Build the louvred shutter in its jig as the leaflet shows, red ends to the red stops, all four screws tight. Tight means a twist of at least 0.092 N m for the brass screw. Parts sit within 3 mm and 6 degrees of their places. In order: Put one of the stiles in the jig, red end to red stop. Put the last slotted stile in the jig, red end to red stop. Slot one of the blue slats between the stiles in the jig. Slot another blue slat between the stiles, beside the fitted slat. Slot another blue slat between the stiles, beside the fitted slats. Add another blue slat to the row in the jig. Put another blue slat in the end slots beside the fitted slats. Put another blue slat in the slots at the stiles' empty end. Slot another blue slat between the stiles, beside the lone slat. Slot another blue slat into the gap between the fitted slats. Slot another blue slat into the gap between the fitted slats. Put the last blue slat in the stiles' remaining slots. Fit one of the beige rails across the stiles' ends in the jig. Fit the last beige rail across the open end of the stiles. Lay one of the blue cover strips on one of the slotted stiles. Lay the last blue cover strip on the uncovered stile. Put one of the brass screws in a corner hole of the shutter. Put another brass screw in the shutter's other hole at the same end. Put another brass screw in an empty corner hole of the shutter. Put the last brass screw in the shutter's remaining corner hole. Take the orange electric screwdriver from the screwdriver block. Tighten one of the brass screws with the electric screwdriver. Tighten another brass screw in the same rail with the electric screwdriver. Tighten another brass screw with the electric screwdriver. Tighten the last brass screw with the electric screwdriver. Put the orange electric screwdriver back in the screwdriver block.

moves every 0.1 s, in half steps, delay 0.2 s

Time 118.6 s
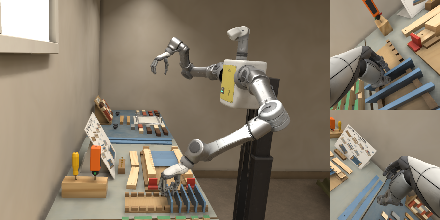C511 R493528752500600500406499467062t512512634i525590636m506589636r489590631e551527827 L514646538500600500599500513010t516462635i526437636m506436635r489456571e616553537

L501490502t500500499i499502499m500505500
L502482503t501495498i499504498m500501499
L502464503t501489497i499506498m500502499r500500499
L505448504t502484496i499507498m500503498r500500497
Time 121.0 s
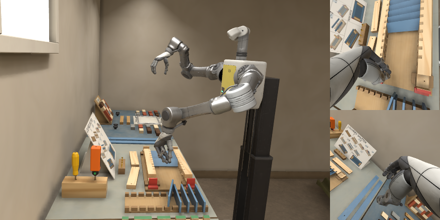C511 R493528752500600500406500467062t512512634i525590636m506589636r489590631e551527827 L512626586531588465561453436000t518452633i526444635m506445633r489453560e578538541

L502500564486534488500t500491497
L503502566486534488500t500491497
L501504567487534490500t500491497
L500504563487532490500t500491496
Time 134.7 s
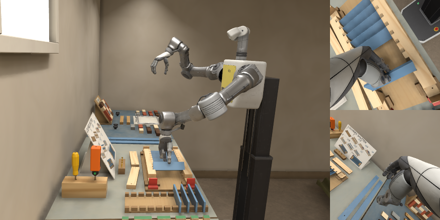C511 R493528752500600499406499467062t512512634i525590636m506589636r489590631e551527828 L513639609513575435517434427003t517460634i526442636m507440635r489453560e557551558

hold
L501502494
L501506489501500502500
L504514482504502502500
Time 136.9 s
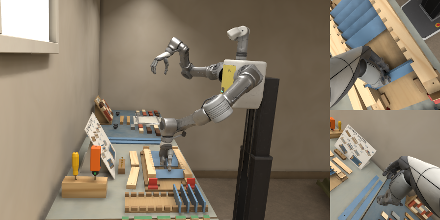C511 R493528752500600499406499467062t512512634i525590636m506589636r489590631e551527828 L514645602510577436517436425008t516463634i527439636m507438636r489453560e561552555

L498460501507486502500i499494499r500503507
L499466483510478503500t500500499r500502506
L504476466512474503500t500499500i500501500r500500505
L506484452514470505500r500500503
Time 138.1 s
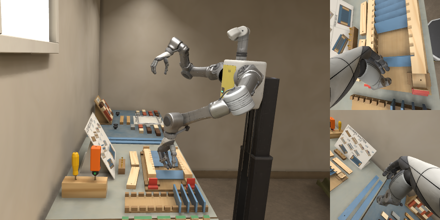C511 R493528752500600499406499467062t512512634i525590636m506589636r489590631e551527827 L516634585528589465559455433020t516467634i525432636m507431636r489456571e581540540

L510498441508466514500
L512498443508466514500
L513496442508466514500
L514496443508468514500
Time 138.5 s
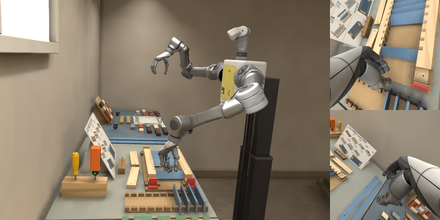C511 R493528752500600499406499467062t512512634i525590636m506589636r489590631e551527827 L518634572527594480579467448020t516467634i525432636m507431636r489456571e595535535

L513498445507466515500
L512498443505466516500
L513498442503466518500
L513500445502466516500
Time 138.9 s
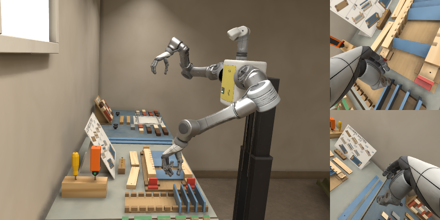C511 R493528752500600499406499467062t512512634i525590636m506589636r489590631e551527827 L520633561521597491592477467020t516467634i525432636m507431636r489457571e605533533

L511502446502466516500
L510504447502466516500
L511508449501468517500
L511514456501472514500
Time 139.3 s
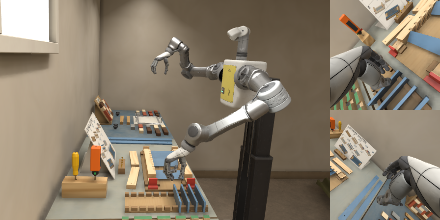C511 R493528752500600499406499467062t512512634i525590636m506589636r489590631e551527827 L521634551512599497598487487020t516467634i525432636m507431636r489457571e613533532

L510520464500476513500
L505524474499482508500
L504526482499488506500
L500520493
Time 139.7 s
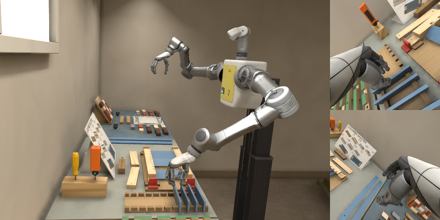C511 R493528752500600499406499467062t512512634i525590636m506589636r489590631e551527827 L523637541502600500600498509020t516467634i525432636m507431636r489457571e622542534

L502516499
hold
hold
L501498502
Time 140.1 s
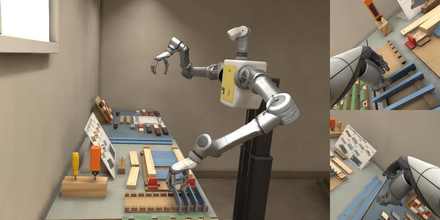C511 R493528752500600499406500467062t512512634i525590636m506589636r489590631e551527827 L522641539501600500599499513020t516467634i525432636m507431636r489457571e623546535

hold
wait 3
L501496504
hold
hold
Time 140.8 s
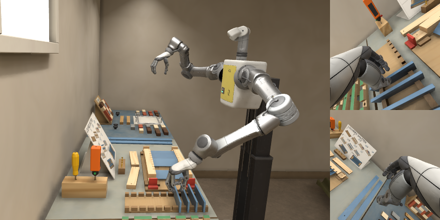C511 R493528752500600500406499467062t512512634i525590636m506589636r489590631e551527827 L522641539501600500599499513020t516467634i525432636m507431636r489457571e623546535

hold
L503504500
L503510500
L503520500501500502500
L504526502
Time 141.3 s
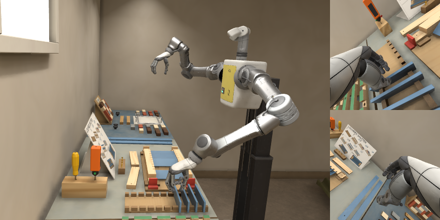C511 R493528752500600500406499467062t512512634i525590636m506589636r489590631e551527827 L522642539501600499599499513020t516467634i525432636m507431636r489457571e623547535

L504522502
L503514500
L501506502
hold
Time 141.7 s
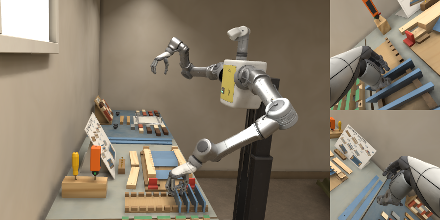C511 R493528752500600500406499467062t512512634i525590636m506589636r489590631e551527827 L522646539500600500599500513020t516467634i525432636m507431636r489457571e623551536

hold
L503498500
hold
hold
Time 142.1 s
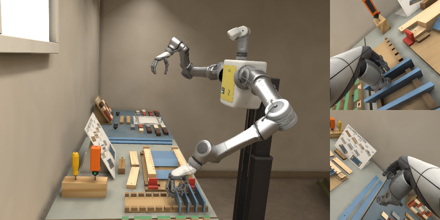C511 R493528752500600500406499467062t512512634i525590636m506589636r489590631e551527827 L522647539500600500599500513020t516467634i525432636m507431636r489457571e623552536

hold
L501496502t501496500i500504500m500504500
Lt501495500i500505500m500506500
L501496502t501495500i500506500m500506500
Lt501495500i500506500m500506500
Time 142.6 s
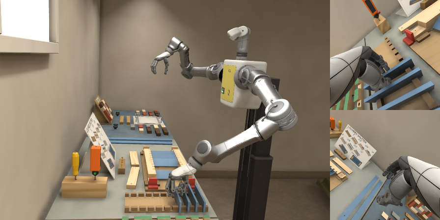C511 R493528752500600500406499467062t512512634i525590636m506589636r489590631e551527827 L522647539500600500599500513018t516466634i525433636m507432636r489457571e623552536

Lt501496500i500506500m500506500
L503496500t500498500i500506500m500506500
L503490500t500496499i500502499m500502499
L503482500t501490496i499503498m499503497r500500498
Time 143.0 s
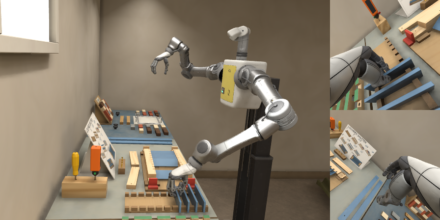C511 R493528752500600500406499467062t512512634i525590636m506589636r489590631e551527827 L522647539500600500599500513005t516462635i526440636m507440636r489457571e623551536

L503464500t502484494i498504497m499504496r500500497
L502450503t501486495i498506498m499506497r500500497
L501438512500504497500t501487496r500500497
L500434520499510496500t501488496i499508497r500500497
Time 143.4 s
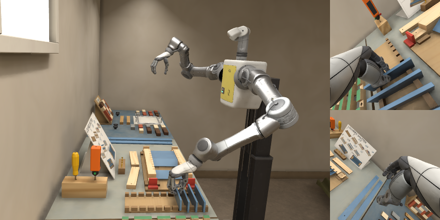C511 R493528752500600500406500467062t512512634i525590636m506589636r489590631e551527827 L522642539500600500599500513004t517459634i525439636m506440635r489456569e624546535

L496442531500516493500t501488496m500506497r500500497
L493454543499522488500t501488496r500499497
L490470556498528484500t501488496r500499497e447452493
L489482564499532483500t501488496r500499497e442466497
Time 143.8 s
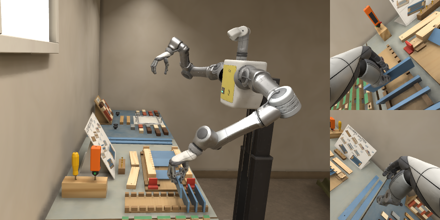C511 R493528752500600500406499467062t512512634i525590636m506589636r489590631e551527827 L522632542502600499600498507003t517460634i526440635m506440635r489456565e622537533

L490490569499534483500t501488496
L491494570498534481500t501488496r500499498
L491492573497534482500t501488496
L488492573497534482500t501488496r500498499
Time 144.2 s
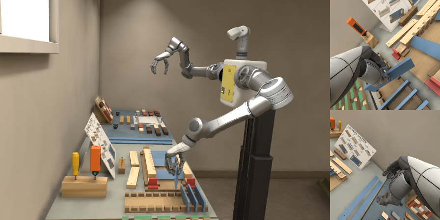C511 R493528752500600500406500467062t512512634i525590636m506589636r489590631e551527827 L520628556514599496597485483003t517460634i526440635m507440635r489455561e609530532

L488494570495534484500t501488496
L488496567494534482500t501488496
L491496567492534483500t500488496
L490494569491534485500t500488496
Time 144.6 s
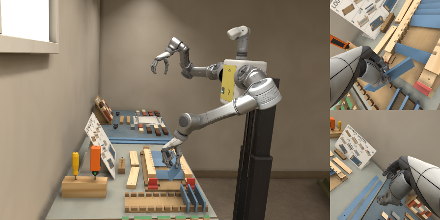C511 R493528752500600500406499467062t512512634i525590636m506589636r489590631e551527827 L518627568523597489590474464003t517460634i526440635m507440635r489453560e601531533

L489496571489532486500t500488496
L491498573489532486500t500487496
L493498573489534486500t500487496
L492496572489534486500t500487496
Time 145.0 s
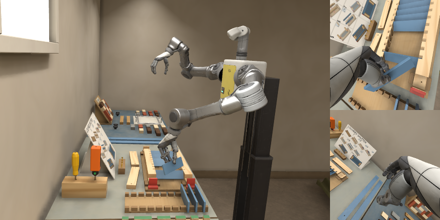C511 R493528752500600500406499467062t512512634i525590636m506589636r489590631e551527827 L516626583530592474573461445003t517460634i526440635m507440635r489453560e585537538

L492498572489534486500t500487496
L492500572489534489500t500487496e422516543
L494502570489532489500t500487496
L494502570486532488500t500487496
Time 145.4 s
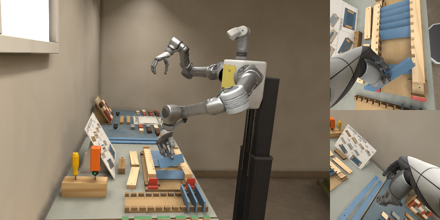C511 R493528752500600500406500467062t512512634i525590636m506589636r489590631e551527827 L514626597531586460554449432003t517460634i526440635m507440635r489453560e571541545

L495504569486534488500t500487496
L497504568485534491500t500487496
L499504564485532491500t500487496
L500506558488530491500t500487496
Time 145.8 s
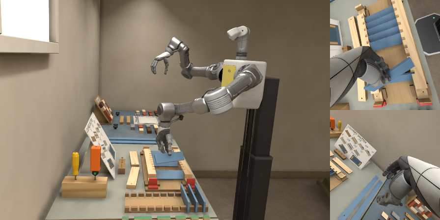C511 R493528752500600500406500467062t512512634i525590636m506589636r489590631e551527827 L512627610526579445532439428004t517460634i526440635m507440635r489453560e556545556

L498512547490526493500t500487496
L502520532492520493500t500487496
L502522516495514496500t500487496
L505522504496508498500t500487496
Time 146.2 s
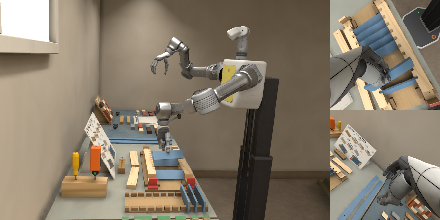C511 R493528752500600499406499467062t512512634i525590636m506589636r489590631e551527828 L511628621518573434514431429004t517460634i526440635m507440635r489453560e547548567

L505518496t500487496
L505512494500502500500t500487496
Lt500487496
Lt500487495
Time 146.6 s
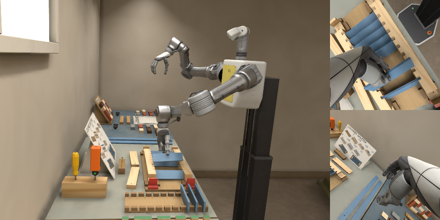C511 R493528752500600499406499467062t512512634i525590636m506589636r489590631e551527828 L511633622516571431509429430004t517460635i526440635m507440635r489453560e546551569

Lt500487495
Lt500487496
Lt500487496
Lt500487496m500505498
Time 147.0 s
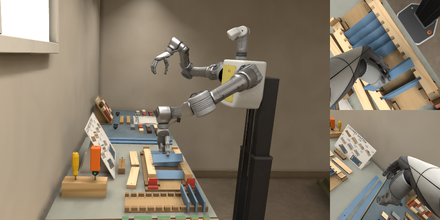C511 R493528752500600499406499467062t512512634i525590636m506589636r489590631e551527828 L511633622516571431509429430003t517460634i526440635m507440635r489453560e546551568

L503500498t500487496
L505500496t500487496
Lt500487495
Lt500487495
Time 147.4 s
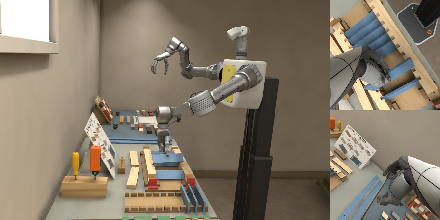C511 R493528752500600499406499467062t512512634i525590636m506589636r489590631e551527828 L511633622516571431509429430004t517460634i526440635m507440636r489453560e546551568

L502498499t500487495
Lt500487496
Lt500487496
L502500496501500502500t500487496
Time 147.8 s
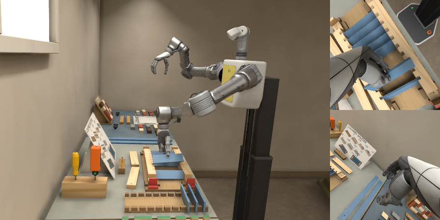C511 R493528752500600499406499467062t512512634i525590636m506589636r489590631e551527828 L511633621516571431509429430004t517460634i526440635m507440636r489453560e546551568

L502504493t500487496
L503510490502500503500t500487496
L501512489t500487496
L501512489t500487495
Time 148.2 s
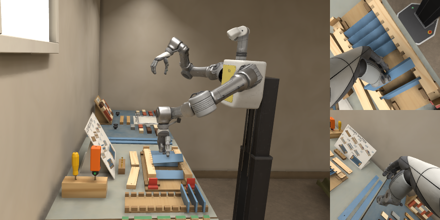C511 R493528752500600499406499467062t512512634i525590636m506589636r489590631e551527828 L511634621515571431509430429004t517460634i526440635m507440636r489453560e547551567

L501512489501502502500t500487495
L503510490t500487495
L503510490501504504500t500487496
L507510490499506506500t500487496
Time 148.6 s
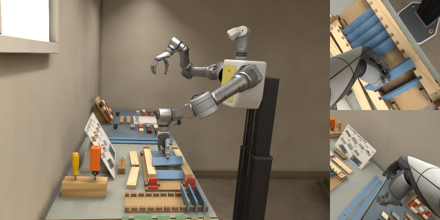C511 R493528752500600499406499467062t512512634i525590636m506589636r489590631e551527828 L511636619514572432510431429004t517460634i526440635m507440636r489453560e548552567

L510510490498506507500t500487496
L508506491499504506500t500487496
L505504494t500487496
L503500498501502502500t500487496
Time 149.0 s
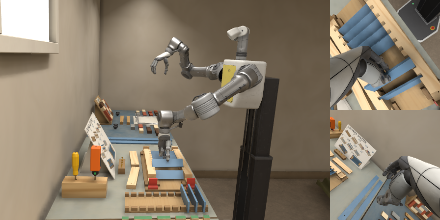C511 R493528752500600499406499467062t512512634i525590636m506589636r489590631e551527828 L512639617509572431510431429004t517460634i526440635m507440636r489453560e551553565

Lt500487496m499506497
Lt500487496
L502500499t500487495
L502502496t500487495m500506497
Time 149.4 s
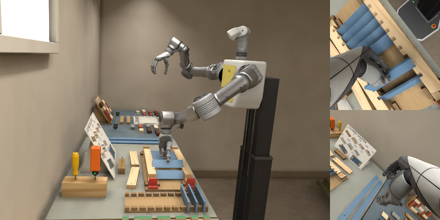C511 R493528752500600499406499467062t512512634i525590636m506589636r489590631e551527828 L512639617508572431510431428004t517460634i526440635m507440636r489453560e551553564

L504504492504500502500t500487496
L505510484507500502500t500487496
L506516478507500502500t500487496
L506522472t500487496
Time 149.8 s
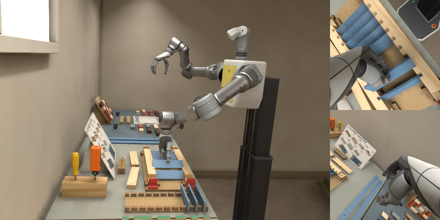C511 R493528752500600499406499467062t512512634i525590636m506589636r489590631e551527828 L512640616507573433510432427004t517460634i526440635m507440635r489453560e553553563

L506522472t500487496i498506498
L504520476t500487495
L504516482t500487496
L504510489t499487496
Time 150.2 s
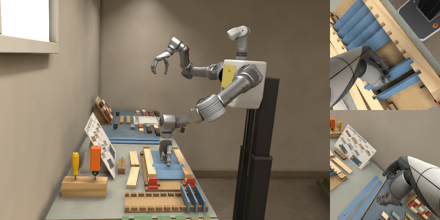C511 R493528752500600499406499467062t512512634i525590636m506589636r489590631e551527828 L513645611507575434510434426004t517460634i525440635m507440635r489453560e556555560

L504504495t499487496
Lt499487495
Lt499487495
Lt499487495
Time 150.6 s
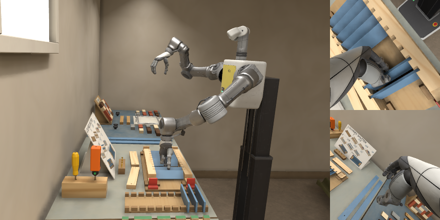C511 R493528752500600499406499467062t512512634i525590636m506589636r489590631e551527828 L513647609507575434510434426004t517460634i525440635m507440636r489453560e557555560

Lt499487496
Lt499487496
Lt499487496
Lt499487496
Lt499487496
Lt499487496
Lt499487495
Lt499490497i499505498m500505498
Lt500497499i500502499m500502499
L503498500t500501500i500499500m500499500
hold
L503498500i500499500m500499500
L502494503t500501500i500499500m500499500
L500488507t500503500i500497500m500497500
L501474514t499506500i500494500m500493500r500502503
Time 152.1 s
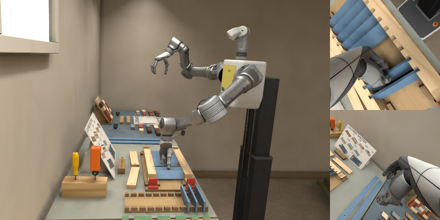C511 R493528752500600499406499467062t512512634i525590636m506589636r489590631e551527828 L513647609507575434510434426007t517462634i525439636m507438636r489453560e557555560

L500464520503498500500i500494500r500503507
L501458514503494500500r500503507
L504462502506488501500r500501506
L506466485510480503500r500500504
